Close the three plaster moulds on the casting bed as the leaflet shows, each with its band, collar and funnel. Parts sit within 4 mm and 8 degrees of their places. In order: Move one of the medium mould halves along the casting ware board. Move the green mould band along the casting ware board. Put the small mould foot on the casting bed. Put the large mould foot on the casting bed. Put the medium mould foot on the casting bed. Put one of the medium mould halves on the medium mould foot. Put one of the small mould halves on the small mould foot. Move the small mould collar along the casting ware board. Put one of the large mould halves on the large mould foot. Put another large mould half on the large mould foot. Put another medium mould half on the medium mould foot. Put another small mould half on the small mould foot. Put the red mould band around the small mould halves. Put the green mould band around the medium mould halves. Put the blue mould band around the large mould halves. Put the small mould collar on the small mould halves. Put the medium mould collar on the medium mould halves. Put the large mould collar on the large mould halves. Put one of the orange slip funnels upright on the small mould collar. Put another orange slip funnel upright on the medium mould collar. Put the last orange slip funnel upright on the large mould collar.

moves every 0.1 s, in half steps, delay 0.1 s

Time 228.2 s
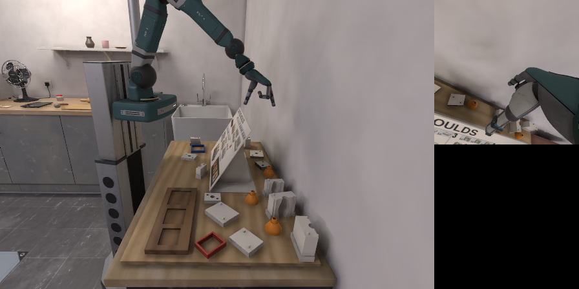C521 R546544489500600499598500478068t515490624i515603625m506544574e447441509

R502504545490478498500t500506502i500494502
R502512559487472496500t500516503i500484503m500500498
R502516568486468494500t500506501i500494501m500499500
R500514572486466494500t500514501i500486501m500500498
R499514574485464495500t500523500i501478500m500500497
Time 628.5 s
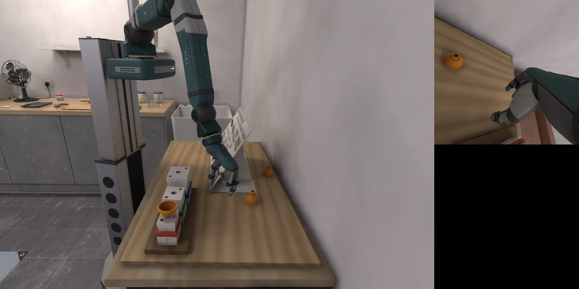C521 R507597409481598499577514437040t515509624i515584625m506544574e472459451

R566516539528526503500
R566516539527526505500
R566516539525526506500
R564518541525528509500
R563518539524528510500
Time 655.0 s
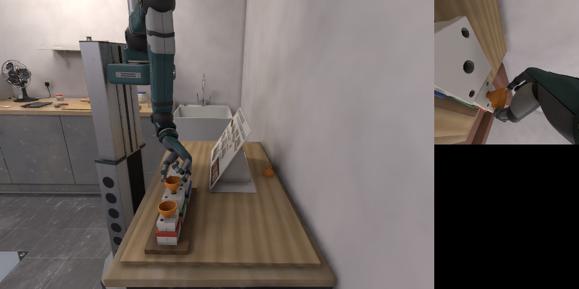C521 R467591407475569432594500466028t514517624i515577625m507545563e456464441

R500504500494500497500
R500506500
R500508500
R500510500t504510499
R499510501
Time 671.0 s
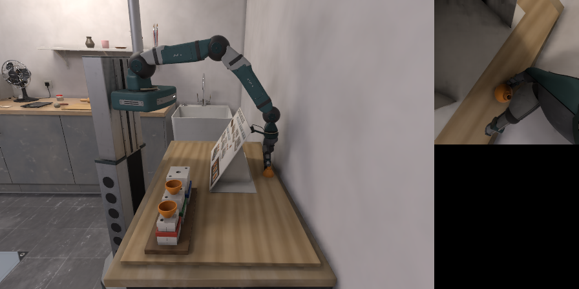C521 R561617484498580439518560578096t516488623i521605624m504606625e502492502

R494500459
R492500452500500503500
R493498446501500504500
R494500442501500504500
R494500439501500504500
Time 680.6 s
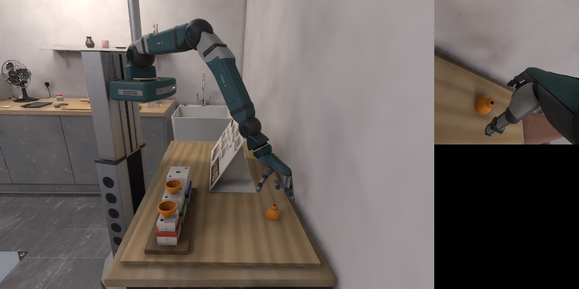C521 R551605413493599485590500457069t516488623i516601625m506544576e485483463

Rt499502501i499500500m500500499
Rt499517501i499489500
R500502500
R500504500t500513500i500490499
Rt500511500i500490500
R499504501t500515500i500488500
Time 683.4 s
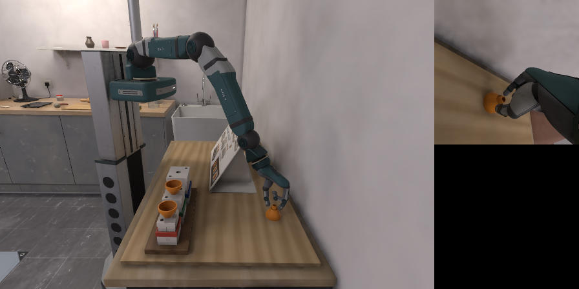C521 R551617413492599484590500457012t515528624i515567625m506544575e486493462

Rt500503500i500496500
Ri501496500
R500500500t500503500i501496500
Rt500503500
Rt500502499i500498499m500500499
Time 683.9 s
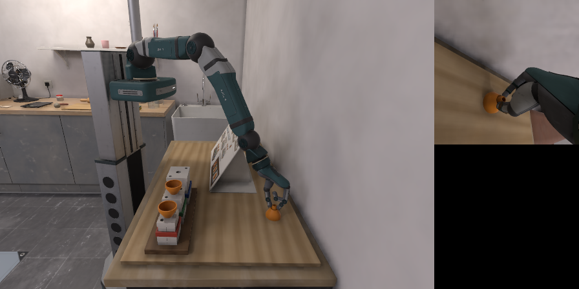C521 R551617412492599484590500457005t515532624i516562625m506544575e486494462

Rt500505498i500494498m500500497
Rt501509497i501490497
Ri501491497m500500497
Rt501509498m500500497
Rm500500497
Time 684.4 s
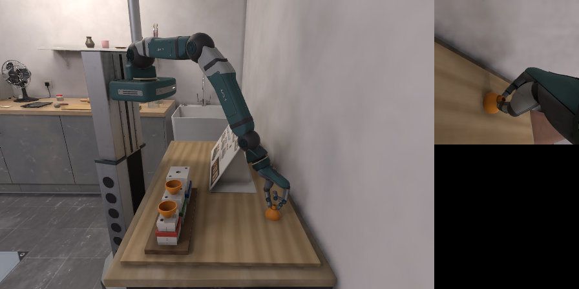C521 R551617412492599484590500457003t515533624i516560625m506544572e486494462

Rt501510497m500500497
Rm500500497
R500492500t501508497i501493498m500500497
R500480500501502499500t501507498i501493498m500500497
R500478500503508494500i501494498m500500497
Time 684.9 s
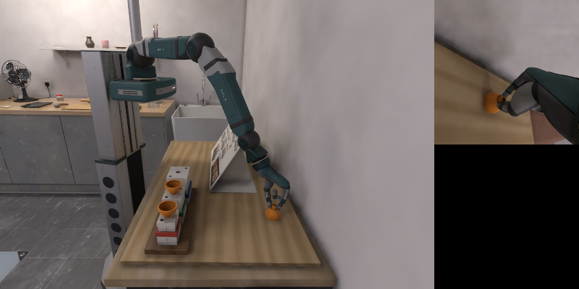C521 R551616412492599484590500457003t515534624i516560625m506544567e486493462

R499486499506514492500t501506498m500500497
R499492499509518489500
R499494499512524486500m500501498
R497496497514528483500t501506499i501495499
R497496497515530480500
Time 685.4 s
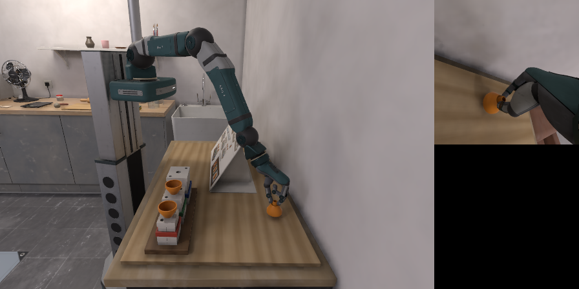C521 R551613413499600491584496445003t515534624i516560625m507544563e485490462

R496498499515528480500
R496498499515528480500
R496498499515528480500i500494498m500500501
R497500500515528480500t501506498
R497500500516528479500
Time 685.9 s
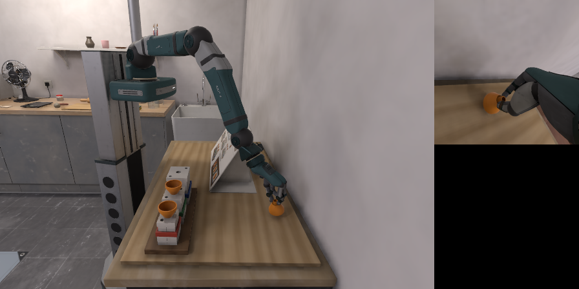C521 R551612412516599503565491424004t515534624i516560625m507545563e484489461

R496502499516528479500
R496502499516528479500
R496502499516528479500
R496502499516526479500
R494502500515524480500
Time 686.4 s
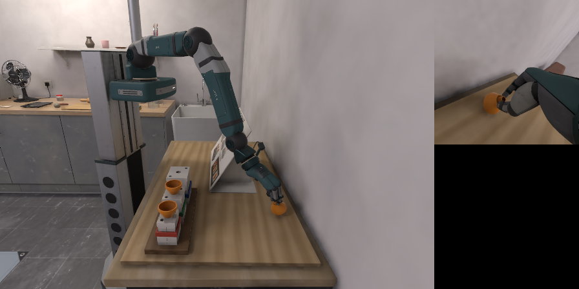C521 R551612413537593510542493409003t515534624i516560625m507545563e484490460

R497500500513520482500
R497502500510518485500
R497508500509514489500
R497518500506510492500
R496520499503504497500
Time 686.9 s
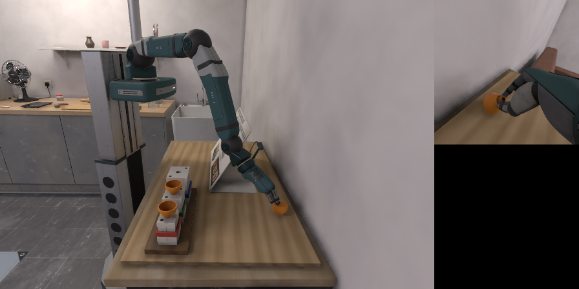C521 R551613413552585512524499403003t515534624i516560625m507545563e484492460

R489516497499498504500
R487510496497494511500
R489506497497490514500
R493504498497490514500
R494506500497488514500
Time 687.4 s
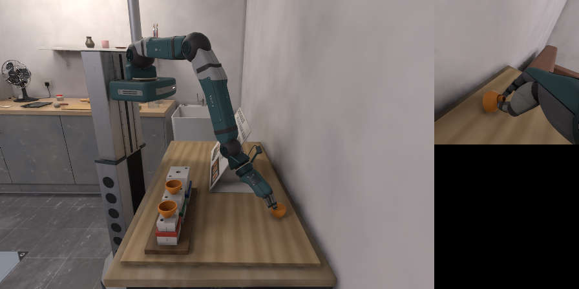C521 R549616412548587513526500403003t515534624i516560625m507545563e483494459

R496506499495488515500
R497506500494486514500
R497506500494486514500
R499506501496486513500
R499506501496486513500
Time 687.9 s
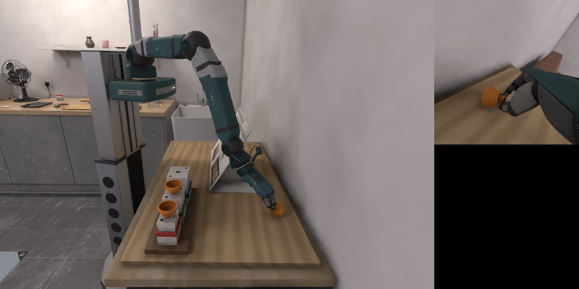C521 R547617412535593513537499407003t515534624i516560625m507545563e483493459

R499508501496486513500
R499508501496486513500
R499508501494486511500
R499508501494484511500
R500510503494484511500
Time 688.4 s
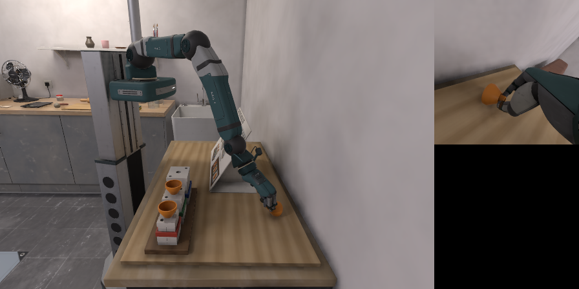C521 R546618411524596512548499412003t516534624i516560625m507545563e483493458

R500510503494484511500
R500508500494484511500
R499504499493484510500
R497504500493484510500
R497506500493486510500
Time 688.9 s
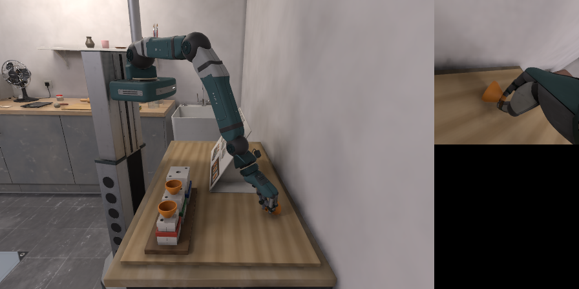C521 R545620411512599509560500420003t516534624i516560625m507545563e483494459

R497506500493486510500
R497506500493486510500
R499506501493484507500
R499506501493486507500
R497508500494490506500
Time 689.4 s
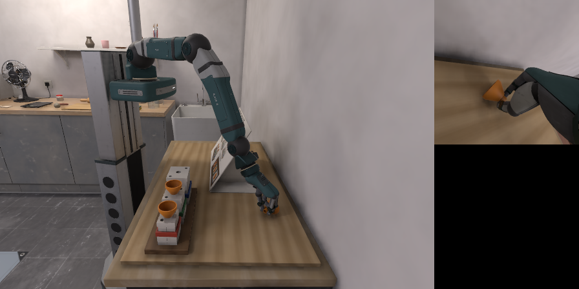C521 R544621411503600504570500429003t516534624i516560625m507545563e483495459

R497508500496492504500
R497506500
R499502501499498501500
hold
hold
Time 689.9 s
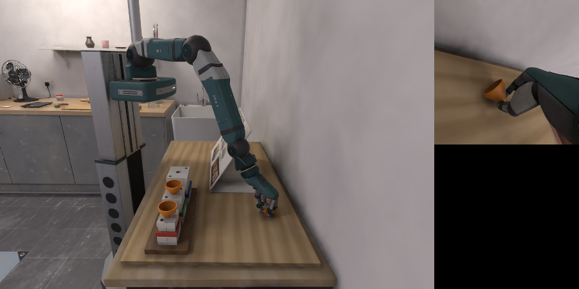C521 R543623411500600500575500433003t516534624i516560625m507545563e483496459

hold
Rt500503499i500497499
Rt500499500i500501500
Rt500497500i500502500
Rt500496500i500504500
Rt500487500i500512500m500499503
Rt500477501i500524501m500499505
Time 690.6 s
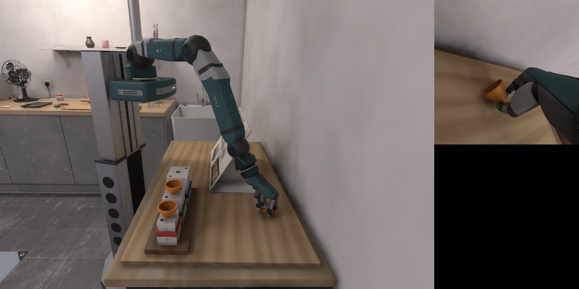C521 R543623411500600500575500434007t516532624i516563625m507545563e483496459

Rt500478500m500499506
Ri500513500m500500506
Rm500500506
hold
hold
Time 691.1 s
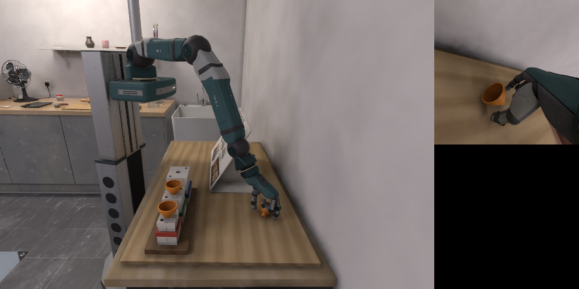C521 R543623411500600500575500434042t516508624i515586626m507544572e483496459

Rt499500501
R499496496
R497490489
R497474486500502500500
R499456493
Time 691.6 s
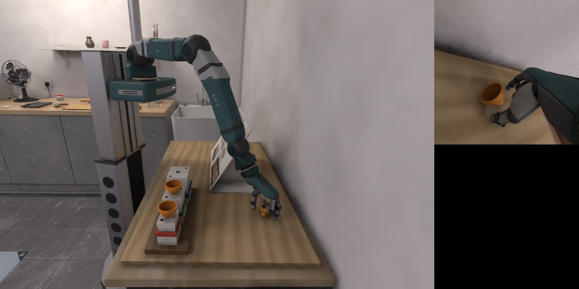C521 R543622410500600500575500433043t515507625i515586625m507544574e483495458

R504450504501502499500
R510452513504504496500
R517466520506508494500
R522480523509510492500
R518498524507508493500
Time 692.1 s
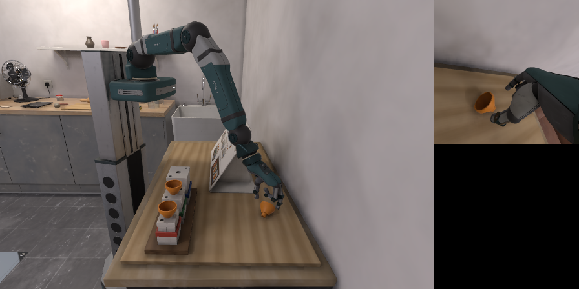C521 R545611411503600502572500431043t515507625i515586625m507544574e483485460

R511508520504506496500
R505514517503502497500
R501510513
R500504508
hold
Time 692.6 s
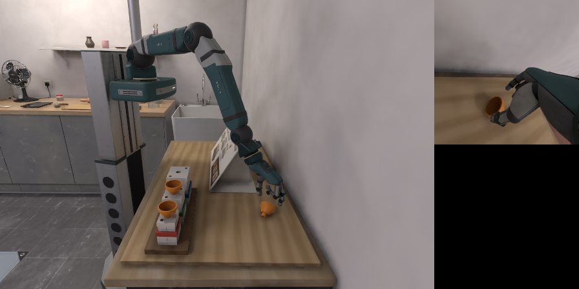C521 R547612416507600506569500428043t515507625i515586625m507544574e484486462

hold
hold
R499492493
R499484484500498503500
R499484484496494504500
R503488489493488507500
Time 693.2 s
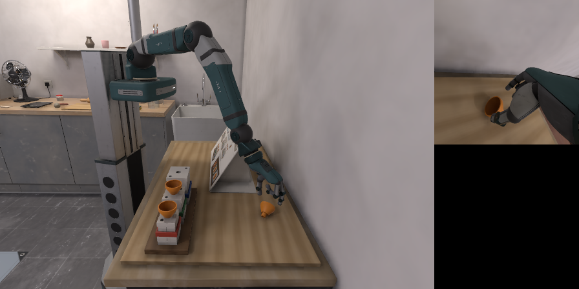C521 R547611415506600506569500428043t515507625i515586625m507544574e484485462

R503496492491486508500
R504502493491486508500
R501512499494488506500
R498518507496492504500
R495514515499494501500
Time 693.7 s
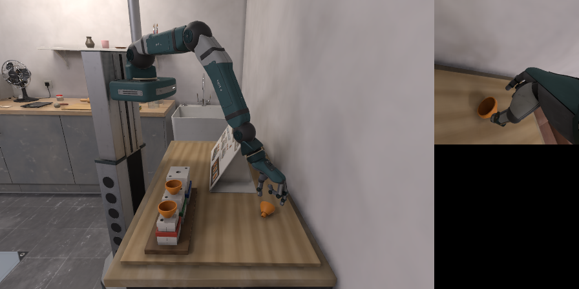C521 R548610413500600500577500436043t515507625i515586625m507544574e484486461

R494506523
R495502521500498500500
R497504514500498500500
R500502506
hold
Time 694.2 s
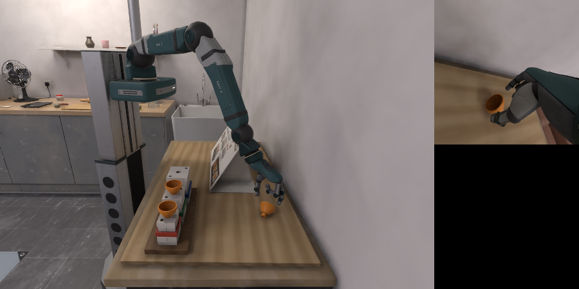C521 R547612417499600499579500439043t515507625i515586625m507544574e485486463

hold
hold
R499516499
R500532497
R500536497
R501528499
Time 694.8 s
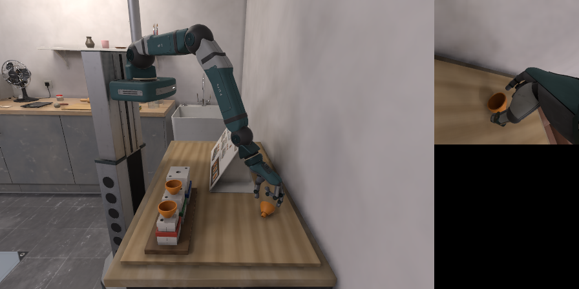C521 R546616417499600499579501439043t515507625i515586625m507544574e485489462

R500522500
R500514500
hold
hold
R500500500
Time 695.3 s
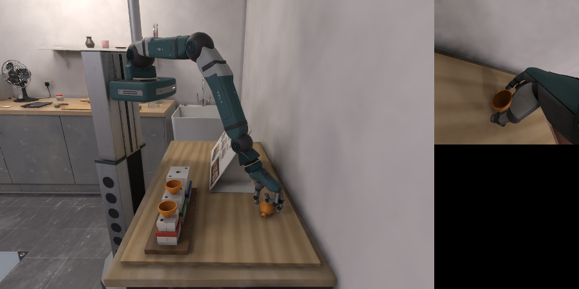C521 R547621417499600499579500439043t515507625i515586625m507544574e486494462

hold
Rt500502500i499495500
R500502497
Ri500495500
Rt500502500i500495500
Rt500502500i500495500
R500500500t500502500i500495500
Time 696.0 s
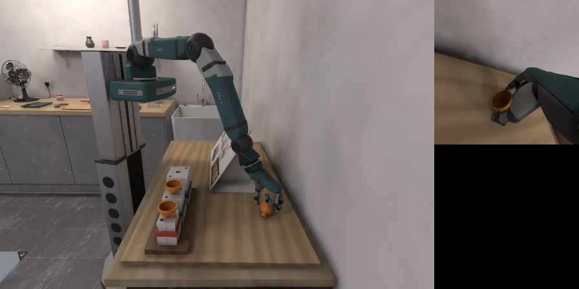C521 R547621417499600499579500439037t515509625i515580625m507544574e486494462

Rt500503500i500495500
Rt500503500i500494500
Rt500499500i500499500
Rt501503499i501496499
Rt501507499i501493498m500500497
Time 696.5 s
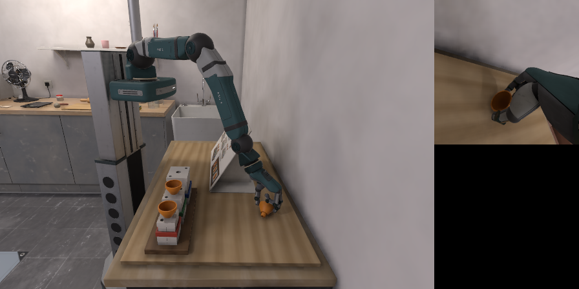C521 R547621417499600499579500439034t515510625i515575626m507544574e486494462

Rt501511499i501490498
Rm500500497
Rt500512499i501490499m500500497
Rm500500497
Rm500500497
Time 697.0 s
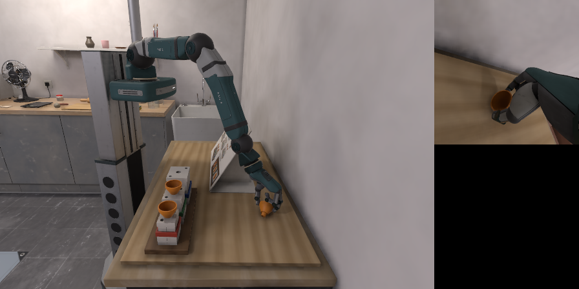C521 R547621417499600499579500439031t515512624i515573625m507544570e486494462

R500492500i501489498m500500497e500492500
R500480500e500480500
R500472500t501511499m500500497e500472500
R500478500e500480497
Rm500500497
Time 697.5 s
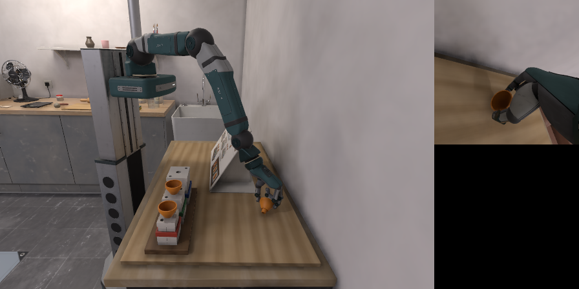C521 R547617417499600499579500439031t515512624i515573625m507544565e486490462

hold
hold
hold
hold
R510494493
R520484486
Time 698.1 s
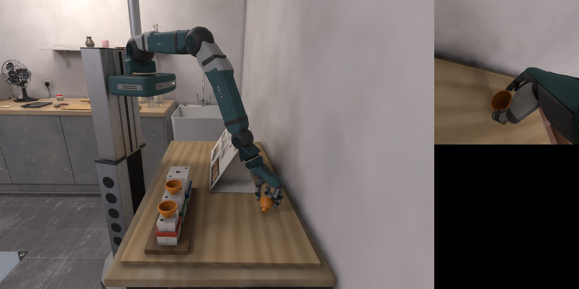C521 R547617417499600499579500439031t515512624i515573625m507544563e486489462

R517468489
R507452496
R497430500
R493416501499502499500
R493414501500504497500
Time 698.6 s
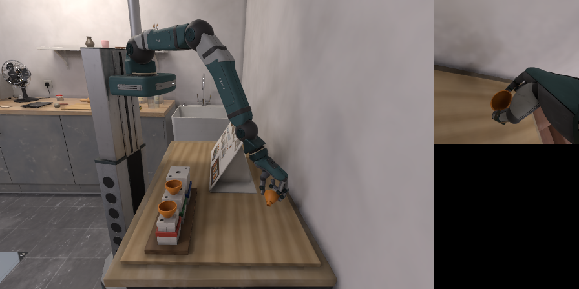C521 R550607415499600499579500439031t515512624i515573625m507544563e485482462

R491422503501504499500
R486438503503506497500
R477456502503510494500
R466474505504516490500
R455486508507522487500
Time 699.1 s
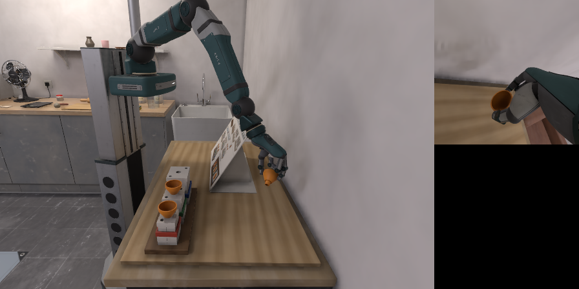C521 R546588416503600500576498435031t515512624i515573625m507544563e481465464

R443494510509526483500
R435496510509530480500
R433496511507530479500
R433496511507530479500
R433496511509530480500
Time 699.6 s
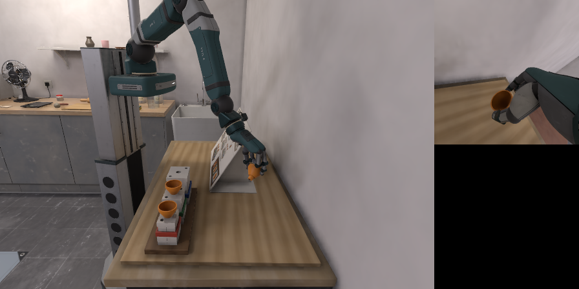C521 R532586419519598504557492418031t515512624i515573625m507544563e476457463

R432498513509530480500
R433498511507530479500
R433496511507528479500
R435496513507528479500
R435498513508530476500
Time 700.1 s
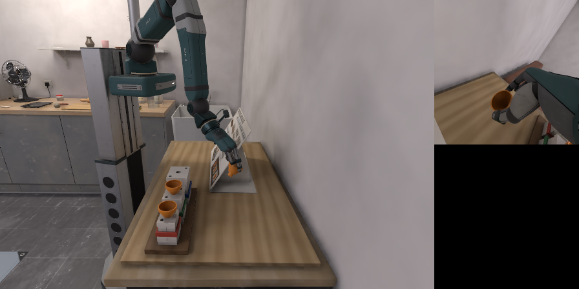C521 R515585422539592503532490406031t515512624i515573625m507544563e470454460

R435500513508530476500
R435500513508528476500
R435498513506528477500
R436498514506528477500
R436498514506528475500
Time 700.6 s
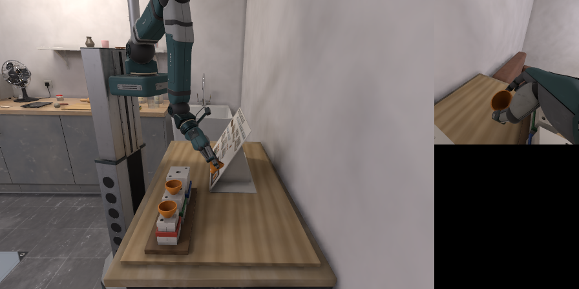C521 R499583425558581496504492400031t515512624i515573625m507544563e466456455

R438500513506528475500t500511499m500501500
R438500513506528475500
R438500513503528475500
R437500516503528475500
R439500514503526475500
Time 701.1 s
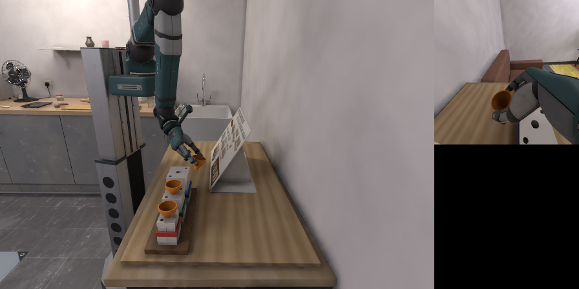C521 R483582429572567483477500403032t515512624i515573625m507545563e461464447

R443502513503524477500
R449504513503522477500
R457504511503520480500
R466506508502516484500
R474510505500512489500
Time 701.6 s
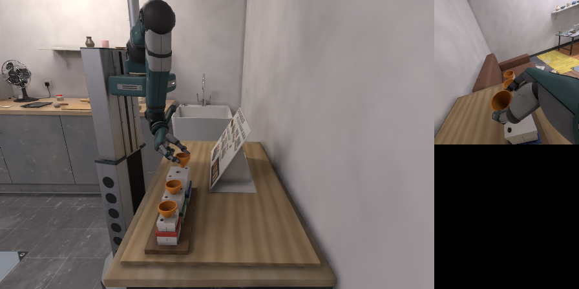C521 R470582432580552469458509410032t515512624i515573625m507545563e455476440

R482516504499508493500
R489516503499504496500
R496512501
R500506500
R500504500
